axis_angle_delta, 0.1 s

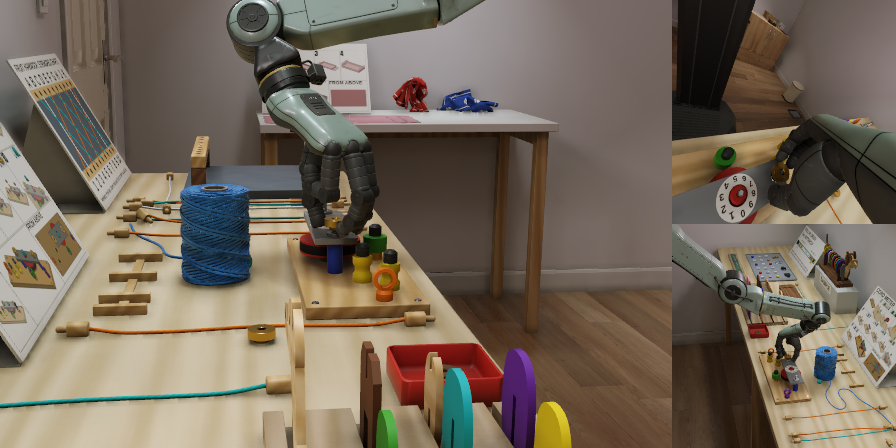R 600 129 87, 0 1 -100, -77 64 0, 36, tips 20 28 149, 31 84 150, 8 84 150, -13 48 80. Camera 514 1229 318, 7 -97 -21, -100 -8 1

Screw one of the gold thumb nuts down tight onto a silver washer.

position: -0.1 -0.1 0.0; rotation: -0.53 0.84 -0.08 0.3; gripper: 3.6; thumb: 0.0 0.0 0.0; middle: 0.0 0.0 0.0; ring: 0.0 0.0 0.0
